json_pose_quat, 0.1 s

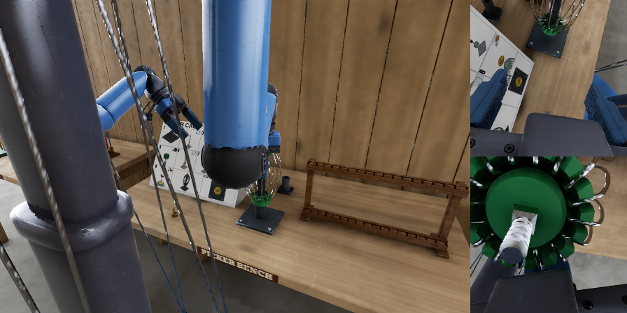R 314 -175 964, 1 -1 -100, 32 -95 1, 5. L 353 83 1057, 6 -67 -74, -100 -9 0, 94. Base. Camera -331 -381 1309, 84 38 -40, 40 -92 -3
{"right": {"position": [0.314, -0.175, 0.964], "rotation": [0.004, 0.986, 0.165, 0.002], "gripper": 0.005}, "left": {"position": [0.353, 0.083, 1.057], "rotation": [0.243, 0.689, -0.629, 0.265], "gripper": 0.094}, "base": [0.000, 0.000, 0.000]}

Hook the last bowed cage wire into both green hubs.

{"right": {"position": [0.314, -0.175, 0.960], "gripper": 0.000}}
